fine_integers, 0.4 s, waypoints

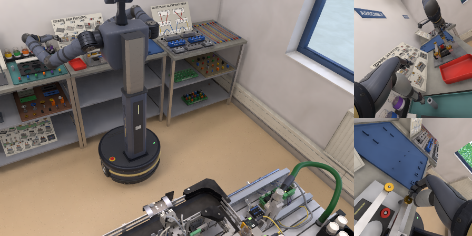R 452 -90 90, 0 0 -100, 1 -100 0, 0, tips 24 56 117, 23 60 126, 6 50 122, -10 43 56, -22 42 51. L 581 328 144, 15 -48 -86, -25 83 -50, 96, tips 15 12 123, 21 -106 124, 4 -106 125, -13 -107 122, -28 -104 102. Base. Camera -1596 702 1247, 61 -45 -65, -53 -84 8
45206,-8960,8980,31366,234,6,0,2416,5575,11691,2255,6041,12614,639,5037,12249,-1030,4266,5565,-2183,4198,5125,58126,32845,14362,-4394,29268,-7884,9600,1504,1198,12309,2110,-10566,12423,400,-10620,12530,-1254,-10690,12154,-2814,-10437,10222,0,0,0

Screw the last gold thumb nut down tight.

45285,-8641,11389,31410,271,74,0,1698,5011,11922,2217,4917,12275,581,4884,12216,-1064,4213,5573,-2112,4113,5210,58172,32915,14307,-4400,29271,-7906,9600,1503,1198,12309,2112,-10566,12423,400,-10620,12530,-1256,-10691,12154,-2816,-10436,10223,-6,0,-4
